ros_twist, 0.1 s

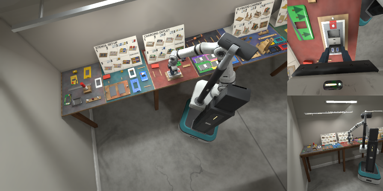R 94 480 67, 1 0 -100, -78 -62 -1, 39. Base. Camera -715 314 1226, 36 25 -90, 40 -91 -9

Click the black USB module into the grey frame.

twist: {linear: {x: 0.004, y: -0.001, z: -0.012}, angular: {x: 0.00, y: 0.00, z: 0.00}}
gripper: {position: 0.000}
cmd_vel: {linear: {x: 0.000, y: 0.000}, angular: {z: 0.00}}
